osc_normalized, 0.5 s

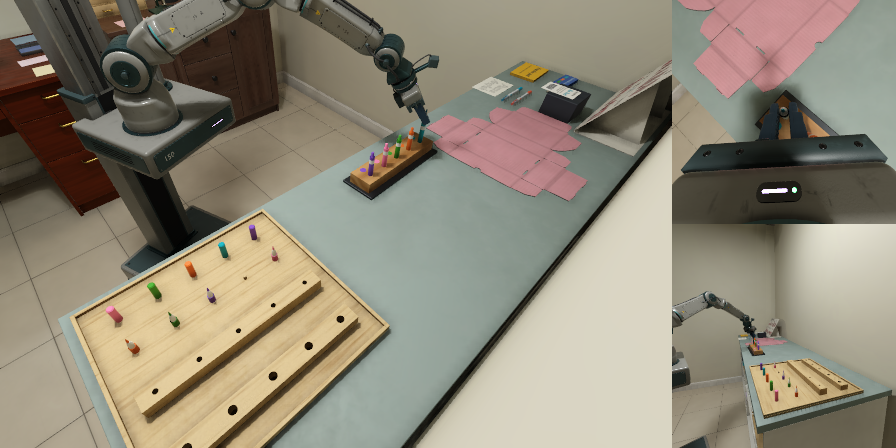R 756 377 120, 50 27 -82, 47 -88 0, 13. Camera 942 -566 657, -30 61 -73, 89 46 2

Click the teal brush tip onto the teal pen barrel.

[0.000, 0.001, -0.026, 0.000, 0.000, 0.000, 0.99]
